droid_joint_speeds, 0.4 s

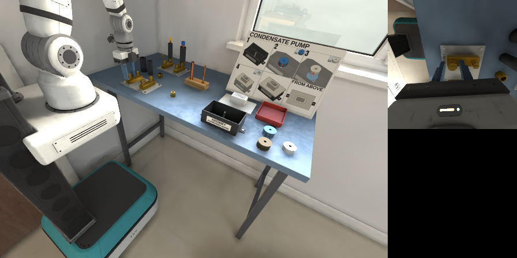R joints -11 15 145 1 20 93, 356 57 845, 0 0 -100, 99 11 0, 34. Torso joints 454. Camera -177 -624 1222, 67 36 -64, 54 -84 9

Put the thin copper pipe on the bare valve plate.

[0.00, -0.10, -0.01, 0.00, 0.11, -0.03, 0.69, 0.000]
